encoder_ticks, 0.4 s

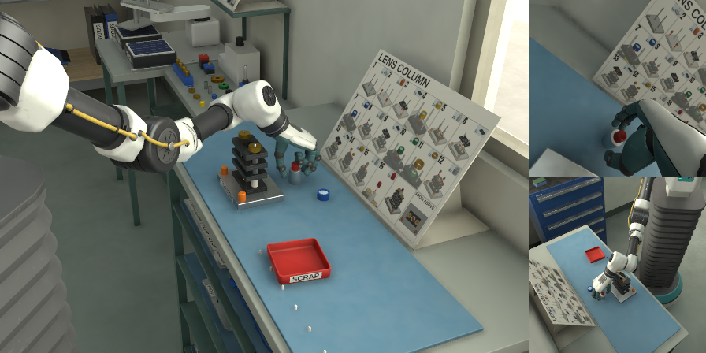R joints 43 10 42 -21 -60 51, 625 -409 910, 0 0 -100, 64 -77 0, 39, tips 15 20 124, 24 74 125, 7 74 125, -10 41 63, -21 40 57. Torso joints 459. Base. Camera -526 -709 1593, 82 27 -51, 31 -95 1
2537,2162,2524,1812,1371,2632,39,15,20,124,24,74,125,7,74,125,-10,41,63,-21,40,57,459,0,0,2048

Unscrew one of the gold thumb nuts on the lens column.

2532,2163,2548,1817,1352,2624,39,15,19,124,24,74,125,7,74,125,-10,41,65,-22,39,60,459,0,0,2048
